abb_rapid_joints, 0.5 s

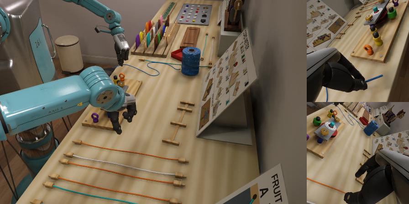R joints -4 81 1 119 96 -53 -30, 389 -340 152, 0 0 -100, 62 79 0, 25, tips 15 19 124, 15 75 125, 7 43 74. L joints 64 66 -85 103 101 -39 -34, 417 241 52, -14 -10 -99, -52 85 -2, 0, tips 15 -40 126, 17 -54 126, 7 -45 63. Torso joints 326. Base. Camera 376 -909 643, 14 79 -59, 98 -18 -1
T_ROB_R: MoveAbsJ [-3.8,80.7,0.9,118.5,95.5,-53.0,-30.4], vmax, fine, tool0;
T_ROB_R: g_MoveTo 24.9;
T_ROB_R: Set_thumb [15.2,19.0,124.2];
T_ROB_R: Set_index [15.3,74.8,125.2];
T_ROB_R: Set_middle [6.6,43.1,74.4];
T_ROB_L: MoveAbsJ [63.7,65.7,-84.6,103.4,101.1,-38.9,-33.7], vmax, fine, tool0;
T_ROB_L: g_MoveTo 0.0;
T_ROB_L: Set_thumb [15.2,-39.6,125.9];
T_ROB_L: Set_index [17.1,-53.5,126.3];
T_ROB_L: Set_middle [6.7,-44.8,62.9];
Set_torso [325.5];
Set_base [0.0,0.0,0.0];

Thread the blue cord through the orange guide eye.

T_ROB_R: MoveAbsJ [-3.7,80.7,0.7,118.5,95.5,-53.0,-30.4], vmax, fine, tool0;
T_ROB_R: g_MoveTo 24.7;
T_ROB_R: Set_thumb [15.1,18.9,124.2];
T_ROB_R: Set_index [15.4,74.2,125.2];
T_ROB_R: Set_middle [6.6,43.1,74.5];
T_ROB_L: MoveAbsJ [66.7,66.2,-89.6,107.9,84.1,-31.3,-3.2], vmax, fine, tool0;
T_ROB_L: Set_thumb [15.7,-51.9,122.0];
T_ROB_L: Set_index [18.6,-41.1,122.7];
T_ROB_L: Set_middle [6.7,-44.5,63.0];
Set_base [-0.2,0.0,0.0];
